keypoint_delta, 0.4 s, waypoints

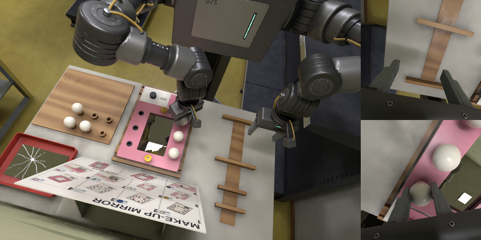R 81 709 380, 0 100 0, -85 0 -52, 35. L 343 635 302, 0 100 0, -97 0 23, 74. Base. Camera 767, 9 88 47, 100 -10 0

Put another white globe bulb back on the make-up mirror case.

R500497499495499498505500504 L500500500 B500500500
